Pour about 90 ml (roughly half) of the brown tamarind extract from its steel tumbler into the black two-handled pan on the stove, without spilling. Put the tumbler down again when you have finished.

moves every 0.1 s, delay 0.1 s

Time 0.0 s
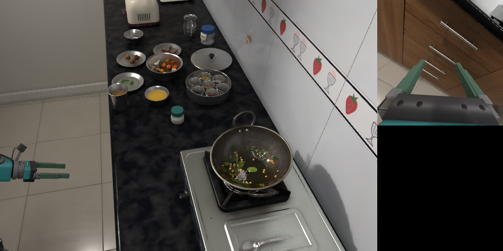C545 R385748436585544531548462421080e345693362

hold
R501497499
R501491499e499492501
R501484500e499484501
R501478500e499479501
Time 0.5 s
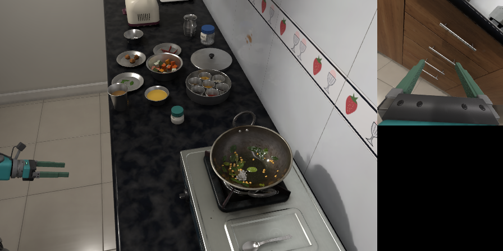C545 R385744436585544531548462421080e345689362

R500473499e500477500
R500474499e500478500
R501479500e499480500
R501480500e499480501
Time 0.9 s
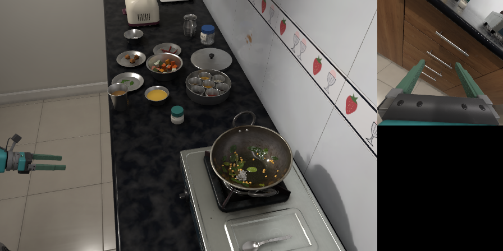C545 R385734435585544530548462421080e345682361

R501478500e499479501
R500478500e499479501
R500480499e499480501
R501485499e498482501
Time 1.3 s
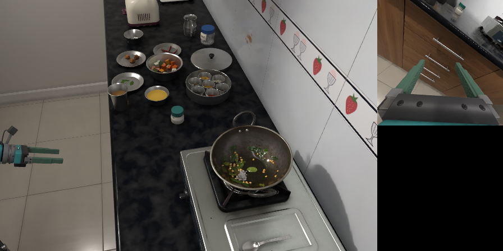C545 R385725436585544530548462421080e345672362

Re498490502
hold
hold
hold
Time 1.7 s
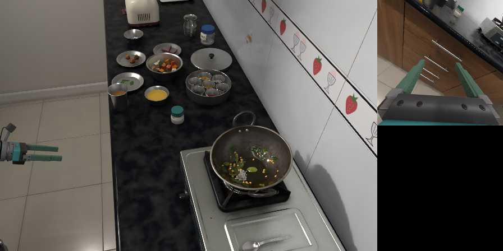C545 R385723436585544531548462421080e345668362

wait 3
R502499499
R504500499499501501500
R507501499498502502500e501499503
R509502498497502502500e500499502
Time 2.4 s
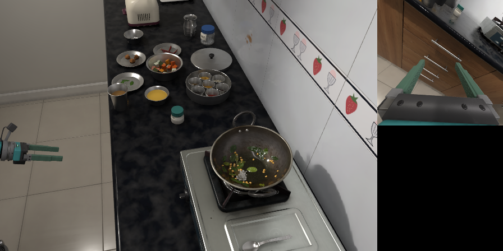C545 R386723435584545529548461421080e346667362

R510502497497502503500e501499502
R511503497497502504500e503499502
R512503498497502504500e504499503
R514503498496503504500e504499504
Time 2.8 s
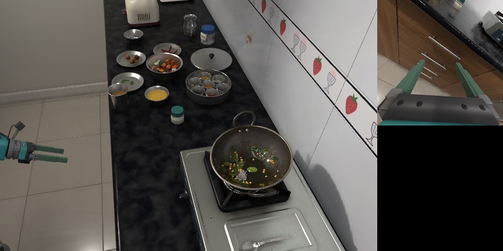C545 R390724434583550524547460421080e347667363

R515504498496503505500e504498505
R515504498496502506500e505498504
R515504498496502506500e505499504
R516504498496502506500e505499505
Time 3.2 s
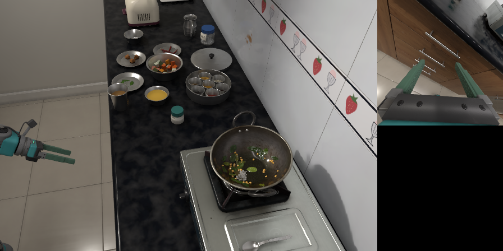C545 R397726434579559516547458422080e350666365

R516504499496502506500e506499506
R516503500497501506500e506499506
R516502502498501507500e505499505
R516501503498500507500e506499506
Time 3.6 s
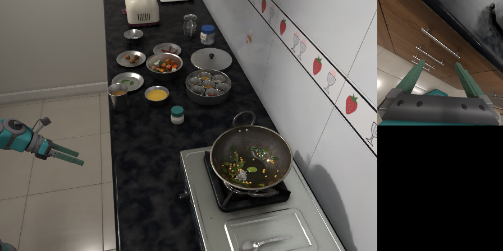C545 R404728434574566511549458423080e352665367

R516501505499499506500e506500506
R514498510502499506500e505500505
R509491519507497506500e504499503
R506483529511495505500e502499501
